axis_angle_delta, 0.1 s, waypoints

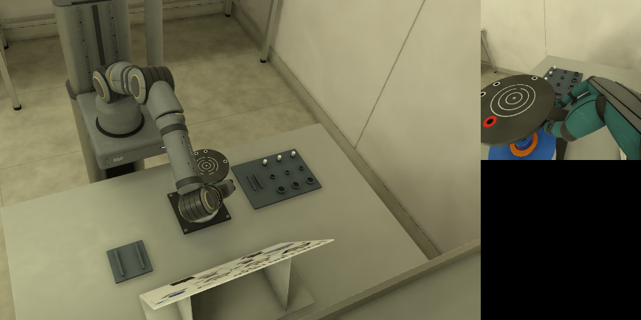R 446 152 163, -65 2 -76, 7 100 -3, 11, tips 14 22 105, 16 53 105, 5 39 52. Base. Camera 1064 -196 1085, -55 37 -75, 44 89 12

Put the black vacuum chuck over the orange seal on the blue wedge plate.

position: 1.1 -1.1 -1.8; rotation: -0.47 0.37 0.80 4.2; gripper: 0.0; thumb: 0.4 2.6 -1.0; index: 0.1 -2.0 -0.9; middle: 0.0 0.0 0.0
base: 0.0 -0.1 0.0
